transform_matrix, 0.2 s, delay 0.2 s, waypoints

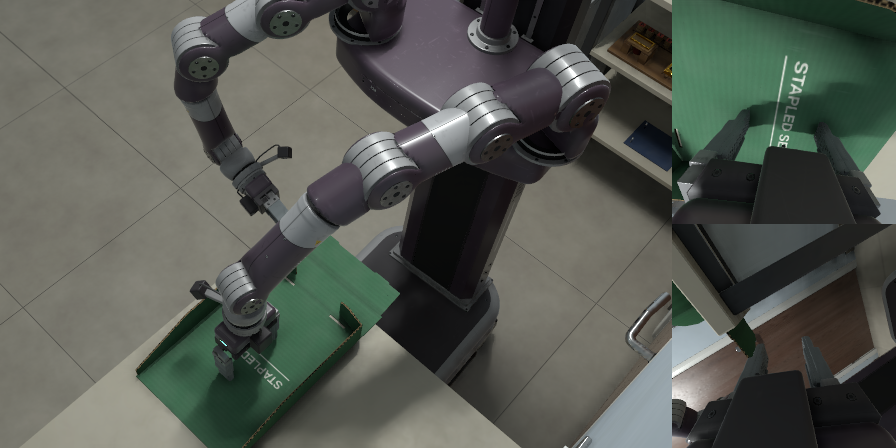R 301 -138 810, 10 95 -30, -31 -26 -91, 50. L 566 -6 875, 0 0 -100, 100 -3 0, 94. Base. Camera 964 441 2192, -44 -32 -84, -65 76 5
right matrix: 0.945 -0.312 0.099 0.301 -0.185 -0.260 0.948 -0.138 -0.270 -0.914 -0.303 0.810; gripper: 0.050
left matrix: 0.034 0.999 0.000 0.566 0.999 -0.034 0.004 -0.006 0.004 0.000 -1.000 0.875; gripper: 0.094
base: 0.000 0.000 0.000

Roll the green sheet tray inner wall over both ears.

right matrix: 0.931 -0.333 0.148 0.303 -0.179 -0.065 0.982 -0.133 -0.317 -0.941 -0.121 0.805
left matrix: 0.033 0.999 0.001 0.564 0.999 -0.033 0.004 -0.006 0.004 0.001 -1.000 0.869
base: 0.000 -0.001 0.000
